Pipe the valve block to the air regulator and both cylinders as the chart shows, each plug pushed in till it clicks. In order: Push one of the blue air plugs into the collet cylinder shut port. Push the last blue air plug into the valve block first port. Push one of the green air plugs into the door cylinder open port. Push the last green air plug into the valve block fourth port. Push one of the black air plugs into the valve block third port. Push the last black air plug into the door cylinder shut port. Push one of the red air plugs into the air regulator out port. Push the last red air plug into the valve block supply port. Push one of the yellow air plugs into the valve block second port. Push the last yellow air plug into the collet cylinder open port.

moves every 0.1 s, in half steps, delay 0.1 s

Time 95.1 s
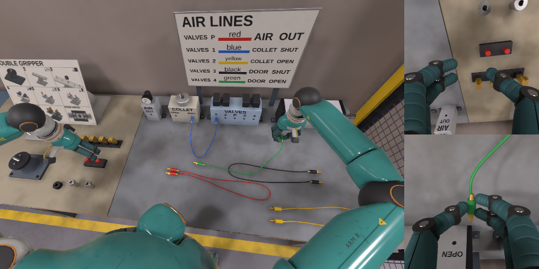C558 R568667348499600507400498507007t500487645i512513647m488511647e580605272 L386644326502600508405500530040t500529645i512472647m488472646e324586278

R534500534
R524500527
R515500519
R509500508
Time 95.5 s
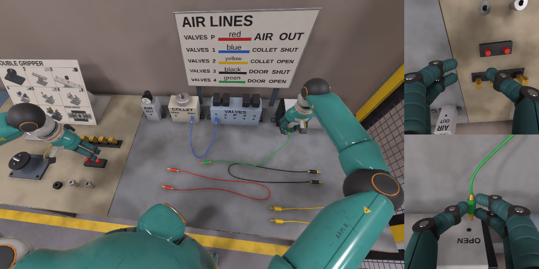C558 R574668355499600507400499507007t500487645i512513647m488511647e576606277 L386644326502600508405500530040t500529645i512472647m488472646e324586278

hold
R500500500
hold
hold
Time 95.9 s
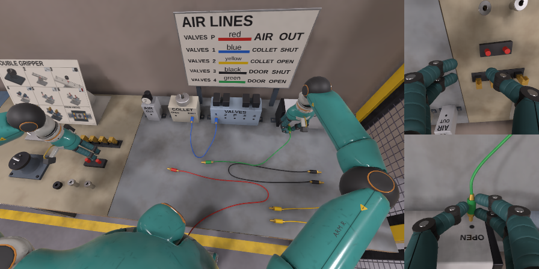C558 R575668355499600507400499507007t500487645i512513647m488511647e576606277 L386644326502600508405500530040t500529645i512472647m488472646e324586278

hold
hold
R501502502
hold
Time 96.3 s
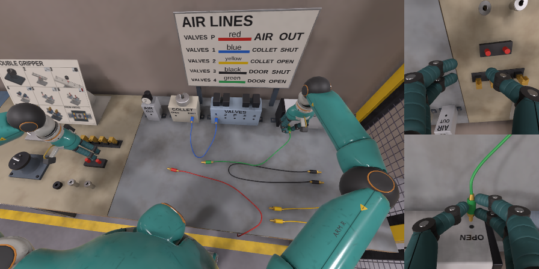C558 R575668356500600507400499507007t500487645i512513647m488511647e576606277 L386644326502600508405500530040t500529645i512472647m488472646e324586278

hold
hold
hold
hold
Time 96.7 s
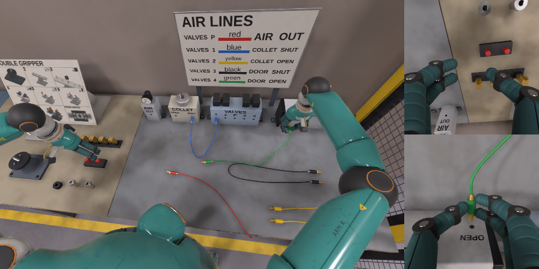C558 R575668356499600507400499507007t500487645i512513647m488511647e576606277 L386644326502600508405500530040t500529645i512472647m488472646e324586278

hold
hold
hold
hold
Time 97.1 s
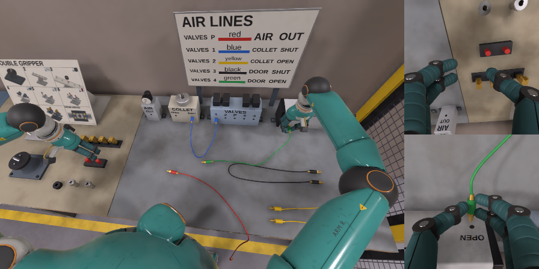C558 R575668356499600507400499507007t500487645i512513647m488511647e576606277 L386644326502600508405500530040t500529645i512472647m488472646e324586278

hold
hold
hold
hold
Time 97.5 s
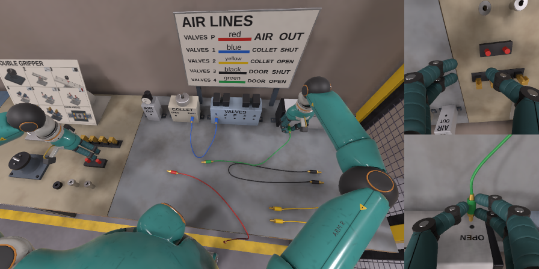C558 R575668356499600507400499507007t500487645i512513647m488511647e576606277 L386644326502600508405500530040t500529645i512472647m488472646e324586278

hold
hold
hold
hold
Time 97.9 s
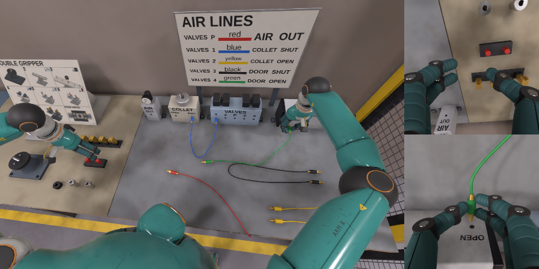C558 R575668356499600507400499507007t500487645i512513647m488511647e576606277 L386644326502600508405500530040t500529645i512472647m488472646e324586278

hold
hold
hold
hold
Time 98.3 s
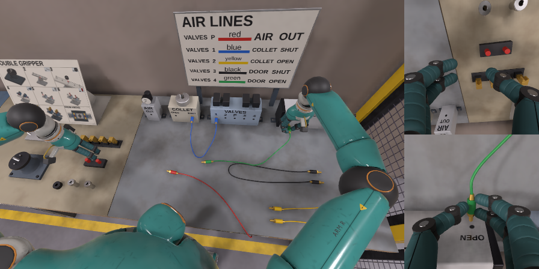C558 R575668356499600507400499507007t500487645i512513647m488511647e576606277 L386644326502600508405500530040t500529645i512472647m488472646e324586278

hold
hold
hold
hold
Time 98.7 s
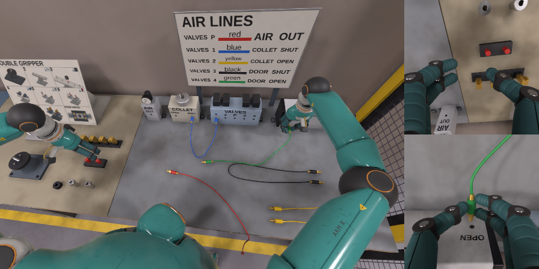C558 R575668356499600507400499507007t500487645i512513647m488511647e576606277 L386644326502600508405500530040t500529645i512472647m488472646e324586278

hold
hold
hold
hold
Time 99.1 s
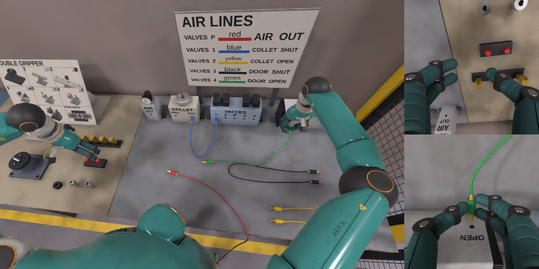C558 R575668356499600507400499507007t500487645i512513647m488511647e576606277 L386644326502600508405500530040t500529645i512472647m488472646e324586278

hold
hold
hold
hold
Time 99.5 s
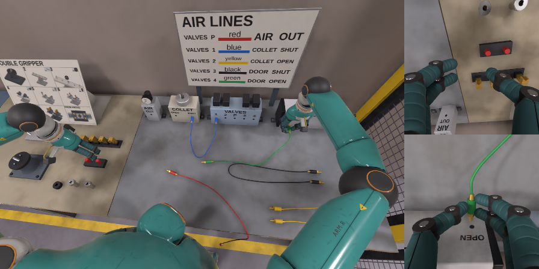C558 R575668356499600507400499507007t500487645i512513647m488511647e576606277 L386644326502600508405500530040t500529645i512472647m488472646e324586278

hold
hold
hold
hold
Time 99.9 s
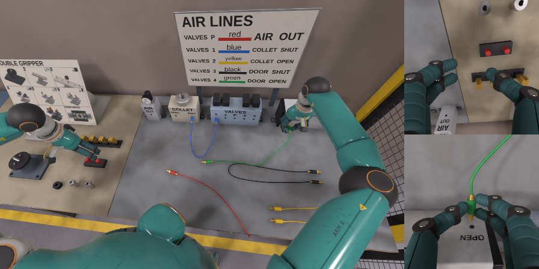C558 R575668356499600507400499507007t500487645i512513647m488511647e576606277 L386644326502600508405500530040t500529645i512472647m488472646e324586278

hold
hold
hold
hold
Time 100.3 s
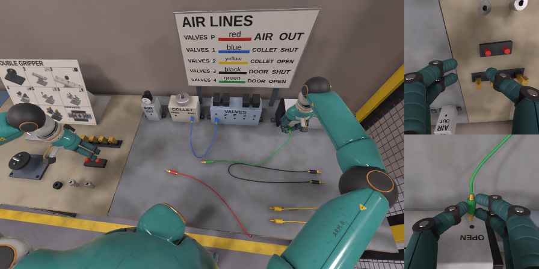C558 R575668356499600507400499507007t500487645i512513647m488511647e576606277 L386644326502600508405500530040t500529645i512472647m488472646e324586278

hold
hold
hold
hold
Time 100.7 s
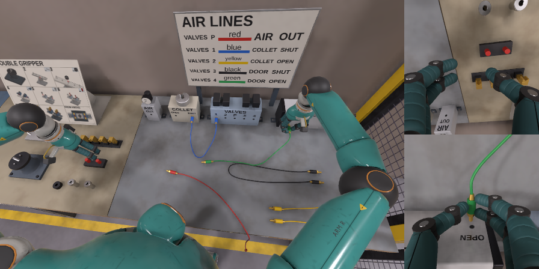C558 R575668356499600507400499507007t500487645i512513647m488511647e576606277 L386644326502600508405500530040t500529645i512472647m488472646e324586278

hold
hold
hold
hold
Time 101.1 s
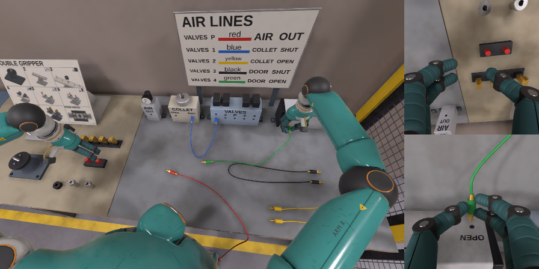C558 R575668356499600507400499507007t500487645i512513647m488511647e576606277 L386644326502600508405500530040t500529645i512472647m488472646e324586278

hold
hold
hold
hold
